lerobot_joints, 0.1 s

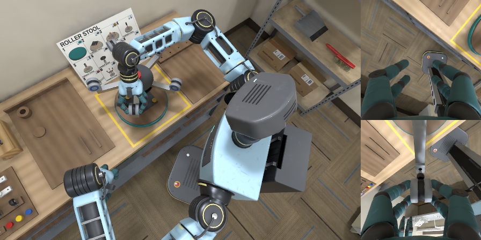R joints 106 32 -92 92 -57 81 37, 443 -20 1124, -18 38 -91, -91 -41 1, 31, tips 18 -24 130, 19 24 131, -19 24 131, -19 -24 131. L joints 97 67 -74 116 -77 108 -35, 403 273 1124, 0 0 -100, 6 -100 0, 45, tips 18 30 131, 19 -31 131, -19 -31 131, -19 31 131. Torso joints 732. Base. Camera 217 240 1861, 5 -36 -93, -93 -36 9
{"right_j1.pos": 105.7, "right_j2.pos": 31.6, "right_j3.pos": -91.6, "right_j4.pos": 92.4, "right_j5.pos": -56.6, "right_j6.pos": 81.2, "right_j7.pos": 36.9, "right_grip.pos": 28, "right_thumb_x.pos": 18.1, "right_thumb_y.pos": -23.6, "right_thumb_z.pos": 130.1, "right_index_x.pos": 18.6, "right_index_y.pos": 24.0, "right_index_z.pos": 131.0, "right_middle_x.pos": -18.6, "right_middle_y.pos": 23.9, "right_middle_z.pos": 131.1, "right_ring_x.pos": -18.6, "right_ring_y.pos": -23.8, "right_ring_z.pos": 131.0, "left_j1.pos": 97.2, "left_j2.pos": 67.5, "left_j3.pos": -74.5, "left_j4.pos": 116.4, "left_j5.pos": -77.4, "left_j6.pos": 108.4, "left_j7.pos": -34.9, "left_grip.pos": 40, "left_thumb_x.pos": 18.4, "left_thumb_y.pos": 30.2, "left_thumb_z.pos": 131.0, "left_index_x.pos": 18.6, "left_index_y.pos": -31.1, "left_index_z.pos": 130.7, "left_middle_x.pos": -18.6, "left_middle_y.pos": -30.6, "left_middle_z.pos": 131.1, "left_ring_x.pos": -18.6, "left_ring_y.pos": 30.5, "left_ring_z.pos": 131.1, "t1.pos": 731.9, "forward.pos": 0.0, "left.pos": 0.0, "turn_left.pos": 0.0}

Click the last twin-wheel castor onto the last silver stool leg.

{"right_j1.pos": 105.6, "right_j2.pos": 31.4, "right_j3.pos": -91.6, "right_j4.pos": 92.3, "right_j5.pos": -56.6, "right_j6.pos": 81.2, "right_j7.pos": 36.7, "right_grip.pos": 15, "right_thumb_x.pos": 18.0, "right_thumb_y.pos": -4.4, "right_thumb_z.pos": 123.0, "right_index_x.pos": 19.6, "right_index_y.pos": -7.8, "right_index_z.pos": 116.1, "right_middle_x.pos": -17.6, "right_middle_y.pos": -8.1, "right_middle_z.pos": 116.1, "right_ring_x.pos": -17.6, "right_ring_y.pos": 8.2, "right_ring_z.pos": 116.0, "left_j1.pos": 97.2, "left_j2.pos": 67.5, "left_j3.pos": -74.5, "left_j4.pos": 116.4, "left_j5.pos": -77.4, "left_j6.pos": 108.4, "left_j7.pos": -35.0, "left_grip.pos": 40, "left_thumb_x.pos": 18.5, "left_thumb_y.pos": 30.4, "left_thumb_z.pos": 131.1, "left_index_x.pos": 18.6, "left_index_y.pos": -31.0, "left_index_z.pos": 130.7, "left_middle_x.pos": -18.6, "left_middle_y.pos": -30.2, "left_middle_z.pos": 131.0, "left_ring_x.pos": -18.6, "left_ring_y.pos": 30.5, "left_ring_z.pos": 131.2, "t1.pos": 731.9, "forward.pos": -0.1, "left.pos": -0.1, "turn_left.pos": 0.0}
